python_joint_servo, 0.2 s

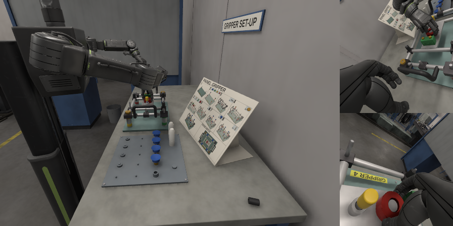R joints 69 -11 -88 55 105 -68 -73, 415 202 107, 0 1 -100, -64 77 1, 44, tips 12 10 105, 19 68 106, 5 67 105, -9 36 47, -18 35 43. L joints 118 91 -122 83 123 -68 -66, 435 508 234, 0 0 -100, -64 77 0, 32, tips 12 -17 104, 20 -61 106, 5 -62 105, -8 -34 55, -18 -33 50. Torso joints 832. Base. Camera 239 -790 477, 28 86 -43, 95 -32 -1
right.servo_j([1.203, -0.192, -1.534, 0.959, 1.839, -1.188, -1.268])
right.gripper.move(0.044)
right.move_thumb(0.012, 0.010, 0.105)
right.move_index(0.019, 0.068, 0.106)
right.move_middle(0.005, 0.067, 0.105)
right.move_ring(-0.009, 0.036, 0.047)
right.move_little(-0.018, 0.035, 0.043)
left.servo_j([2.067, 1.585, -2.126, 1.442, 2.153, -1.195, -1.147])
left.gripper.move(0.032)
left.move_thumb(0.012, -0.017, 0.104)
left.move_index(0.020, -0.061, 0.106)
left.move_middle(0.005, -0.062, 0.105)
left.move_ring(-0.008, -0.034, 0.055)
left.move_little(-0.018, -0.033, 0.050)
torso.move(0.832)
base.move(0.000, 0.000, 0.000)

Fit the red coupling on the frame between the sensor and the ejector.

right.servo_j([1.203, -0.190, -1.535, 0.961, 1.839, -1.188, -1.267])
right.gripper.move(0.030)
right.move_thumb(0.013, 0.017, 0.104)
right.move_index(0.019, 0.064, 0.105)
right.move_middle(0.006, 0.063, 0.104)
right.move_little(-0.018, 0.034, 0.043)
